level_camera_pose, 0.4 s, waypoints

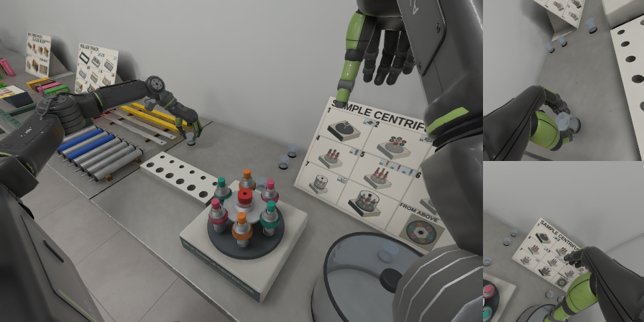R 168 128 329, 0 100 0, 67 0 74, 96, tips 15 -12 123, 21 106 124, 4 106 125, -13 107 122, -28 104 102. L -219 493 783, 1 100 0, -100 0 9, 24, tips 16 -26 124, 24 -64 125, 6 -65 126, -10 -40 61, -21 -40 55. Base. Camera 550, -2 62 78, 100 3 0
R542532332500600500567500574096t500500500i500500500m500500500r500500500l500500500 L445623446501600500400500509024t500500500i500500500m500500500r500500500l500500500 B500500500

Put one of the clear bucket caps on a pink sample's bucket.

L449614433500600500400500509009t502475493i499510497m499514494r500500497l500499497
